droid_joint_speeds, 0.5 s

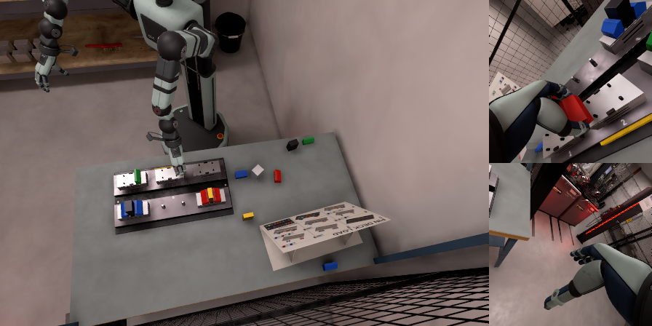R joints 153 19 32 109 38 -9 -9, 539 -159 1178, 0 0 -100, 100 0 0, 81, tips 13 -10 103, 18 89 104, 3 90 105, -11 90 102. L joints 135 11 -6 112 27 7 38, 497 384 1006, 0 -1 -100, -59 -81 0, 51, tips 13 -8 104, 18 -72 105, 3 -72 105, -11 -65 102. Torso joints 820. Base. Camera 788 819 2129, -38 -17 -91, -56 82 8

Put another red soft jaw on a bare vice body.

[0.00, 0.00, 0.00, 0.01, 0.00, 0.00, 0.00, 0.00, 0.000, 0.000, 0.000, 0.000, 0.000, 0.000, 0.000, 0.000, 0.000, 0.000, 0.000, 0.000, -0.16, -0.13, 0.13, -0.26, -0.04, -0.08, -0.10, 0.57, 0.003, -0.020, -0.008, 0.000, 0.014, -0.002, 0.001, 0.006, 0.000, 0.000, 0.000, 0.000, 0.000, 0.000, 0.000, 0.000]
